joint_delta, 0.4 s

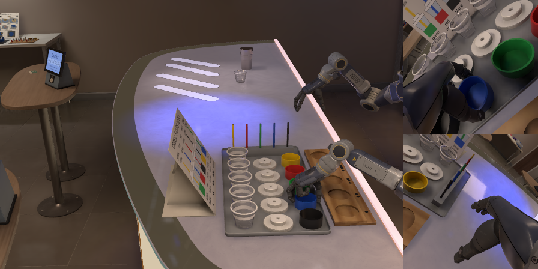R joints 73 66 -49 106 63 -98 13, 457 -377 183, 0 0 -100, 100 0 0, 96, tips 15 -12 123, 21 106 124, 4 106 125, -13 107 122, -28 104 102. L joints 40 55 -67 90 39 -75 23, 579 159 35, 0 0 -100, -97 23 0, 72, tips 15 -1 124, 24 -89 126, 6 -89 125, -10 -40 64, -21 -39 58. Torso joints 622. Base. Camera 905 1629 917, 2 -92 -39, -100 -1 -4

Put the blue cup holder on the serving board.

R500501501499501499500500 L450558529541530429550485t501491501i499505500m500503500r500500495l500500497 B500500500
